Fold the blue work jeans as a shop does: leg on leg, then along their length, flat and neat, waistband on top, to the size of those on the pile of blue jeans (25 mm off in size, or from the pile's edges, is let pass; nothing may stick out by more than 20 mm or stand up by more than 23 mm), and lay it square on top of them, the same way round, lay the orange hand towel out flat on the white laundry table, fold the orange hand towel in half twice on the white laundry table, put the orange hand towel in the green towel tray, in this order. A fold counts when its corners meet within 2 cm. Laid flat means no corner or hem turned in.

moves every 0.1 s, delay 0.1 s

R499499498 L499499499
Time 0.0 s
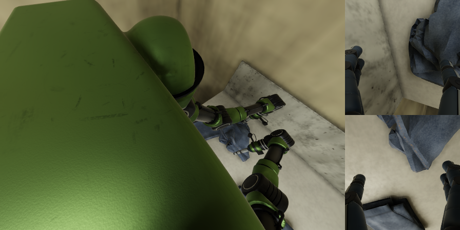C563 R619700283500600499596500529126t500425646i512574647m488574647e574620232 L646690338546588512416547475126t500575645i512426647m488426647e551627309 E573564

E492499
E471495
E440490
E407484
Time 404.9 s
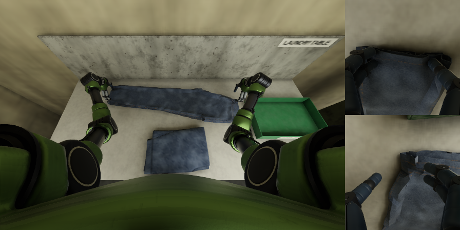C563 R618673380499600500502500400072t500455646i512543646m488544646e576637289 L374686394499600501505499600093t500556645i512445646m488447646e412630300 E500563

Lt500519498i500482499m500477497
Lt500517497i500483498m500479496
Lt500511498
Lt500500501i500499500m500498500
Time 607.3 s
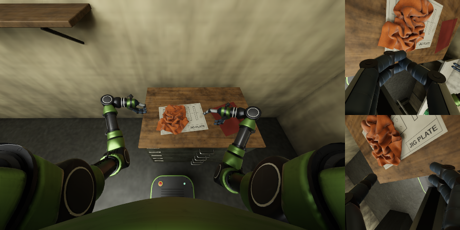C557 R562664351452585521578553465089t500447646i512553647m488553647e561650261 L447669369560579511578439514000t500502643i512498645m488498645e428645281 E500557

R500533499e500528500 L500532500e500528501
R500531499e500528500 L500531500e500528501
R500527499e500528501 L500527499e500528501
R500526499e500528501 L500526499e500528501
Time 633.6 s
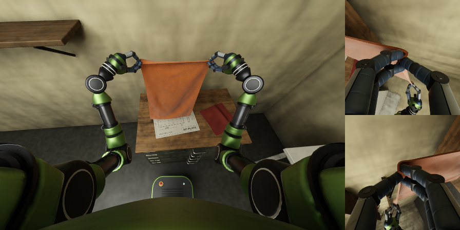C557 R549586389448538577521593469000t500494645i512504647m488504647e564644283 L454588389557537573523407529000t500505642i512492645m488498643e431644285 E500557

B492483441
B491482436
B491480430
B490478426
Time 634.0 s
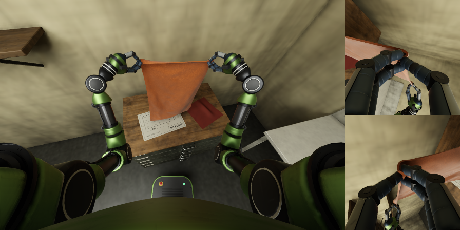C557 R549586389448538577521593468000t500494645i512504647m488504647e563644282 L454588389557537573523407529000t500505642i512492645m488498643e431644284 E500557

B489477422
B489477419
B489476417
B488475415
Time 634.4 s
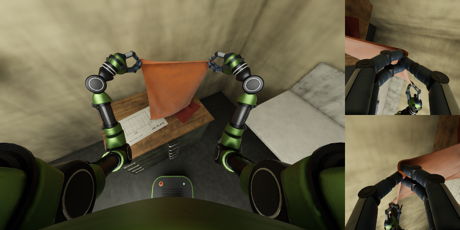C557 R549586389448538577521593469000t500494645i512504647m488504647e563644283 L454588389557537573523407529000t500505642i512492645m488498643e431644284 E500557

B488475415
B488476414
B489476415
B489476417
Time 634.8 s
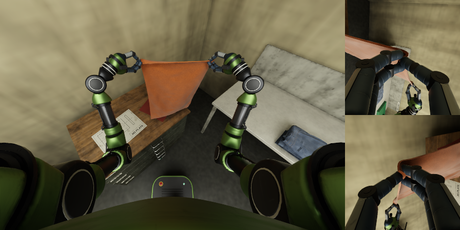C557 R549586389448538577521593469000t500494645i512504647m488504647e563644283 L454588389557537573523407529000t500505642i512492645m488498643e430644284 E500557

B489477420
B489478422
B490479426
B491480430
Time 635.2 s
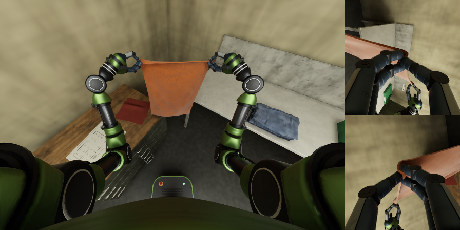C557 R549586389448538577521593469000t500494645i512504647m488504647e563644283 L454588389557537573523407529000t500505642i512492645m488498643e430644284 E500557

B491481436
B492482441
B493484448
B495487454
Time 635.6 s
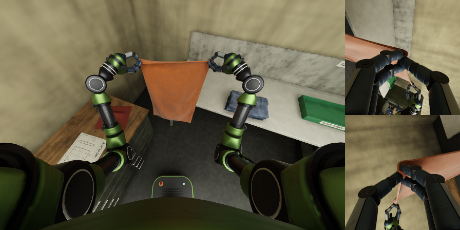C557 R549586389448538577521593469000t500494645i512504647m488504647e563644283 L454588389557537573523407529000t500505642i512492645m488498643e430644285 E500557

B495489462
B496491469
B497493477
B499496485
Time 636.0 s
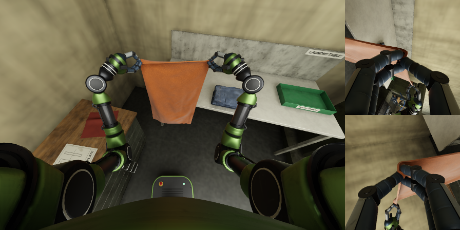C557 R549586389448538577521593469000t500494645i512504647m488504647e562644283 L454588389557537573523407529000t500505642i512492645m488498643e430644285 E500557

B499498493
B501500498
B505501499
B511501498
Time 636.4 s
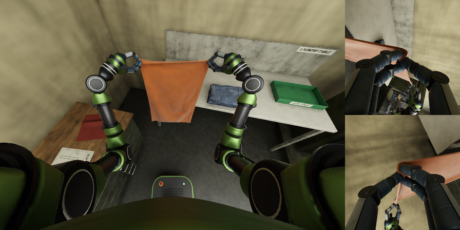C557 R549586389448538577521593469000t500494645i512504647m488504647e563644283 L454587390557537573523407529000t500505642i512492645m488498643e430644285 E500557

B515501497
B519502496
B523503495
B528503494
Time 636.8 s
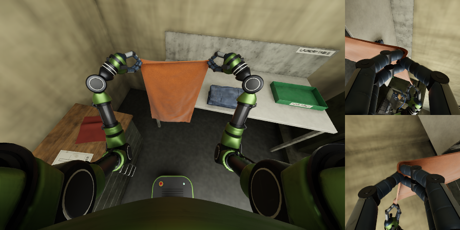C557 R549586390448538577521593469000t500494645i512504647m488504647e563644284 L454588390557537573523407529000t500505642i512492645m488498643e431644286 E500557

B532503493
B536503492
B539504491
B542504490
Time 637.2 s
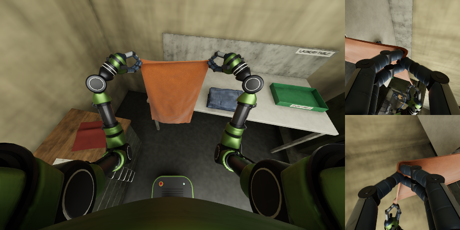C557 R549586390448538577521593469000t500494645i512504647m488504647e563644284 L454587390557537573523407529000t500505642i512492645m488498643e431644286 E500557

B546504490
B549505489
B551505489
B553505488
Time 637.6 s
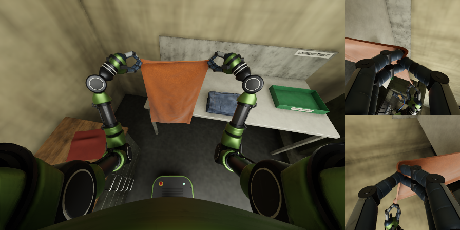C557 R549586390448538577521593469000t500494645i512504647m488504647e563644284 L454587390557537573523407529000t500505642i512492645m488498643e431644286 E500557

B555505488
B556506487
B557505487
B558505487
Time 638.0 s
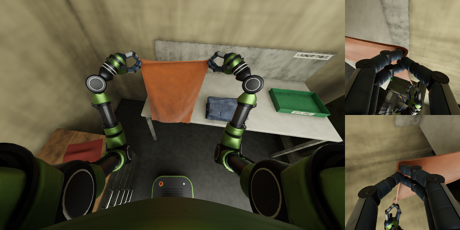C557 R549586389448538577521593469000t500494645i512504647m488504647e563644283 L454588390557537573523407529000t500505642i512492645m488498643e431644285 E500557

B559505487
B559506486
B558506486
B557506487
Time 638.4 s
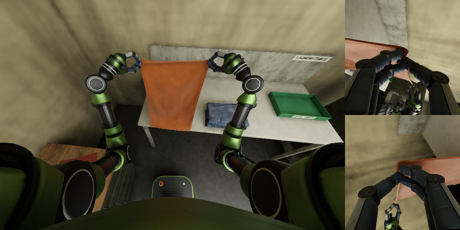C557 R549586389448538577521593469000t500494645i512504647m488504647e563644283 L454588389557537573523407529000t500505642i512492645m488498643e431644285 E500557

B557505488
B556505488
B553505488
B551505488
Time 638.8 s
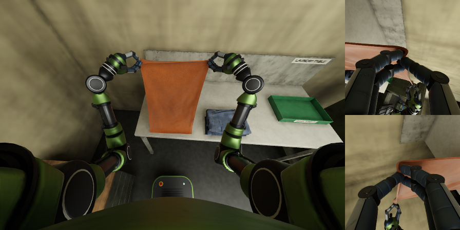C557 R549586389448538577521593469000t500494645i512504647m488504647e563644283 L454588389557537573523407529000t500505642i512492645m488498643e431644285 E500557

B549504489
B546504490
B543504490
B540504491
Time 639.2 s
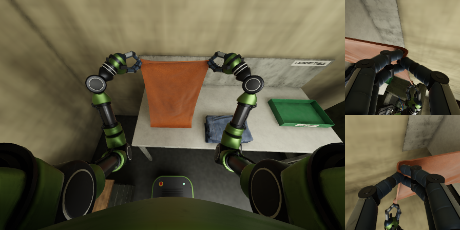C557 R549586389448538577521593469000t500494645i512504647m488504647e563644282 L454588389557537573523407529000t500505642i512492645m488498643e431644284 E500557

B536504492
B532504493
B528503493
B524502494
